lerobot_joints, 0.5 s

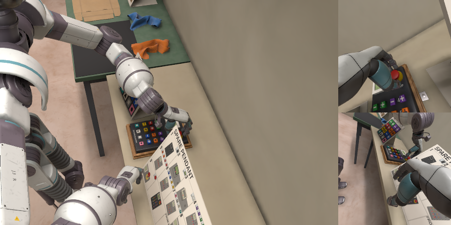R joints 31 90 -73 133 49 -16 3, 310 -293 877, 4 5 -100, 58 81 6, 70, tips 21 13 153, 30 103 155, 6 104 155. L joints 53 26 -79 109 14 -88 83, 569 -45 853, 0 0 -100, -100 -10 0, 41, tips 22 -27 153, 34 -89 155, 9 -89 155. Torso joints 569. Base. Camera 275 -1005 2094, 17 65 -74, 97 -24 1
{"right_j1.pos": 30.6, "right_j2.pos": 89.8, "right_j3.pos": -73.2, "right_j4.pos": 133.4, "right_j5.pos": 49.2, "right_j6.pos": -16.4, "right_j7.pos": 2.8, "right_grip.pos": 59, "right_thumb_x.pos": 21.3, "right_thumb_y.pos": 13.1, "right_thumb_z.pos": 153.3, "right_index_x.pos": 29.8, "right_index_y.pos": 103.3, "right_index_z.pos": 154.9, "right_middle_x.pos": 5.8, "right_middle_y.pos": 103.6, "right_middle_z.pos": 154.5, "left_j1.pos": 52.9, "left_j2.pos": 26.2, "left_j3.pos": -79.0, "left_j4.pos": 108.6, "left_j5.pos": 13.6, "left_j6.pos": -87.9, "left_j7.pos": 83.2, "left_grip.pos": 35, "left_thumb_x.pos": 21.7, "left_thumb_y.pos": -27.0, "left_thumb_z.pos": 153.3, "left_index_x.pos": 34.0, "left_index_y.pos": -88.9, "left_index_z.pos": 154.9, "left_middle_x.pos": 8.5, "left_middle_y.pos": -88.9, "left_middle_z.pos": 154.8, "t1.pos": 569.2, "forward.pos": 0.0, "left.pos": 0.0, "turn_left.pos": 0.0}

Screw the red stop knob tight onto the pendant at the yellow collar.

{"right_j1.pos": 30.6, "right_j2.pos": 89.8, "right_j3.pos": -73.2, "right_j4.pos": 133.4, "right_j5.pos": 49.2, "right_j6.pos": -16.3, "right_j7.pos": 2.8, "right_grip.pos": 59, "right_thumb_x.pos": 21.4, "right_thumb_y.pos": 12.8, "right_thumb_z.pos": 153.3, "right_index_x.pos": 29.8, "right_index_y.pos": 103.5, "right_index_z.pos": 154.9, "right_middle_x.pos": 5.8, "right_middle_y.pos": 104.0, "right_middle_z.pos": 154.5, "left_j1.pos": 52.9, "left_j2.pos": 26.1, "left_j3.pos": -79.1, "left_j4.pos": 108.5, "left_j5.pos": 13.5, "left_j6.pos": -87.9, "left_j7.pos": 83.2, "left_grip.pos": 21, "left_thumb_x.pos": 21.8, "left_thumb_y.pos": -35.7, "left_thumb_z.pos": 153.4, "left_index_x.pos": 34.0, "left_index_y.pos": -78.9, "left_index_z.pos": 154.9, "left_middle_x.pos": 9.5, "left_middle_y.pos": -83.5, "left_middle_z.pos": 154.9, "t1.pos": 569.2, "forward.pos": 0.0, "left.pos": -0.1, "turn_left.pos": 0.0}
